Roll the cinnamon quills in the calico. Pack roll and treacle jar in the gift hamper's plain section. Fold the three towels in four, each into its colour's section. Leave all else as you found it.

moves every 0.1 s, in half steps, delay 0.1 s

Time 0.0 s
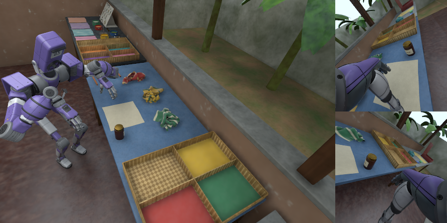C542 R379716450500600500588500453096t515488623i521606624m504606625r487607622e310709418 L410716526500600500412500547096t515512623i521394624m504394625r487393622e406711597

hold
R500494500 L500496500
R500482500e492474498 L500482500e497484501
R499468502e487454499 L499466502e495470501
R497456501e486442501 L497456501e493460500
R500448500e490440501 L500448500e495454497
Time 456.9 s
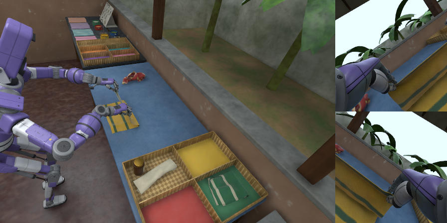C542 R451723486543584531568446550000t516539623i522554625m504554624r487550621e390700387 L420723550551585515419553476000t515460625i524449626m504450626r487453621e305702564

R463534481508500491500e470530468 L461532480504500489500
R464534482506500490500e467532474 L463532483504500489500
R464536482506500490500e466532475 L463536483503500488500
R465536484508500491500e465532477 L465538484502500489500
R468540484508500491500e464534479 L468542484503500490500
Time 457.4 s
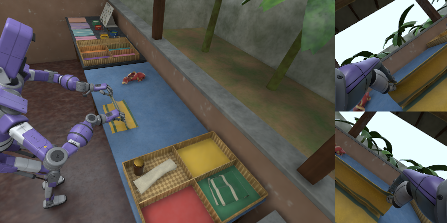C542 R442731481551578537563437546000t516540623i522554625m504554624r487550621e382708379 L410731546561577518426563478000t515460625i524449626m504450626r487453621e293712562

R471540486506500490500e463532483 L471540486504500489500
R475540488505500491500e466532487 L473540487503500490500
R478536490507500492500e468528491 L477536491503500490500
R480534491506500494500 L482534492502500492500
R484530491504500493500i499490496 L485530494502500492500
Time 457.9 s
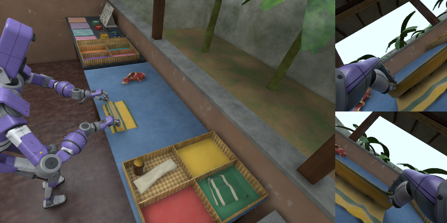C542 R434741478557571542558430542000t516540623i522554625m504554624r487550621e373717375 L402741542568571520432570480000t515460625i524449626m504450626r487453621e284720557

R486530492504500493500 L487528495501500494500
R490526494503500495500 L489526496501500494500
R490526494503500495500 L489526496501500494500
R491524495503500495500 L491524495501500494500
R491522495504500498500 L493520496
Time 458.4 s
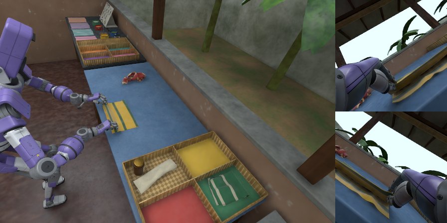C542 R431748476561566544553425539000t516540623i522554625m504555624r487550621e366722374 L399748540572566520436575482000t515460625i524449626m504450626r487453621e279726552

R495514497 L495514497502500497500e496506495
R497510498501500498500 L497510498
L497506501
hold
hold
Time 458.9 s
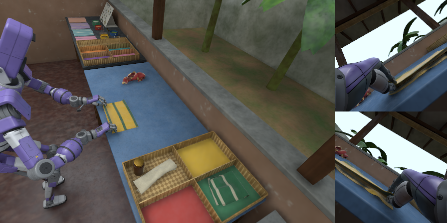C542 R429752475562564545552423538000t516540623i522554625m504555624r487550621e363725374 L398752540574564521438577482000t515460625i524449626m504450626r487453621e277728550

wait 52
R500498500t501512496i499491497 L500498500t501482493i496512495m500506497
R502496501t500505499i499497499m500501500r500504500 L502496501t501488496i497507497m500503498r500498500
R503496502t500497501i499503500m500504501r500508500 L503494502t500500499i499496499m500494499r500493500
R503494502t499495501i499504500m500504501r500508500 L504494500t500499499i499498499m501497499r500494500
R503494502t499490501i500508499m500507500r500509500 L504494500t500505499i499493499m501491499r501492500
